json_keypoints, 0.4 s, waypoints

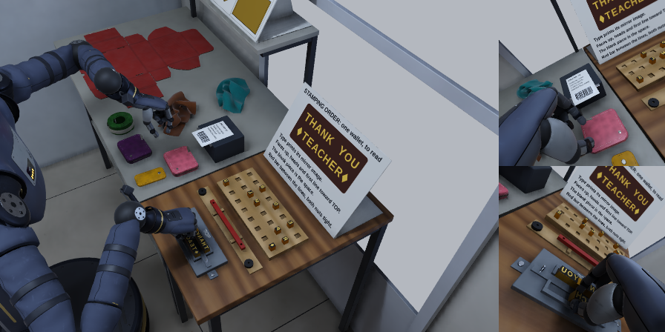R 451 -223 43, 11 2 -99, 99 12 11, 3, tips 15 34 124, 16 59 125, 6 45 63, -10 43 56, -22 42 51. L 483 92 143, 3 -24 -97, -99 -13 0, 11, tips 15 -28 124, 15 -65 125, 6 -44 74, -10 -40 66, -22 -39 59. Camera 346 -934 1061, 26 63 -73, 92 -38 0
{"right": {"points": [437.8, -225.8, 162.4, 440.0, -224.6, 41.9, 462.4, -221.8, 44.5], "thumb": [15.2, 34.2, 124.3], "index": [15.8, 59.1, 125.3], "middle": [6.1, 44.8, 62.6], "ring": [-10.1, 43.4, 55.6], "little": [-21.8, 41.9, 50.9]}, "left": {"points": [479.2, 120.4, 259.1, 467.7, 90.0, 142.6, 498.3, 94.0, 142.6], "thumb": [14.7, -28.3, 124.3], "index": [15.3, -64.8, 125.0], "middle": [6.2, -43.7, 74.4], "ring": [-9.9, -40.3, 66.0], "little": [-21.6, -39.0, 59.5]}}

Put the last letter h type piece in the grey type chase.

{"right": {"points": [437.7, -226.2, 159.7, 441.1, -224.9, 39.4, 460.8, -222.4, 41.6], "thumb": [16.1, 47.5, 119.9], "index": [17.6, 47.5, 121.2], "middle": [6.1, 44.8, 62.5], "ring": [-10.3, 43.7, 55.4], "little": [-21.4, 41.9, 50.9]}, "left": {"points": [479.2, 120.4, 259.0, 467.5, 90.0, 142.5, 498.5, 94.1, 142.5], "thumb": [14.8, -28.1, 124.3], "index": [15.1, -65.3, 125.1], "middle": [6.1, -43.6, 74.4], "ring": [-9.9, -40.4, 66.0], "little": [-21.4, -39.0, 59.5]}}
